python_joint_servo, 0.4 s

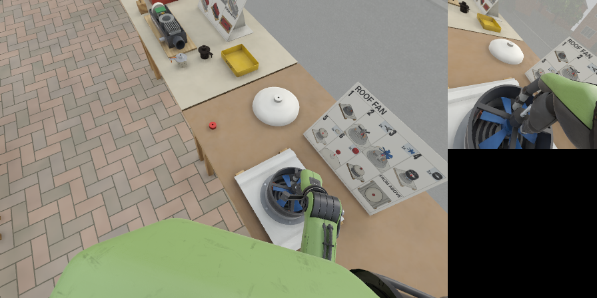R joints -18 2 115 -60 12, 387 -163 154, 1 9 -100, 99 -15 0, 5, tips 0 32 125, 29 60 126, 7 44 71, -10 41 62. Torso joints 912. Base. Camera 111 16 867, 44 12 -89, 26 -96 0
arm.servo_j([-0.312, 0.036, 2.001, -1.039, 0.202])
arm.gripper.move(0.005)
arm.move_thumb(0.000, 0.032, 0.125)
arm.move_index(0.029, 0.060, 0.126)
arm.move_middle(0.007, 0.044, 0.071)
arm.move_ring(-0.010, 0.041, 0.062)
torso.move(0.912)
base.move(0.000, 0.000, 0.000)

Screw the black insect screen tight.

arm.servo_j([-0.312, 0.036, 2.003, -1.040, 0.203])
arm.gripper.move(0.000)
arm.move_thumb(0.016, 0.043, 0.122)
arm.move_index(0.021, 0.048, 0.120)
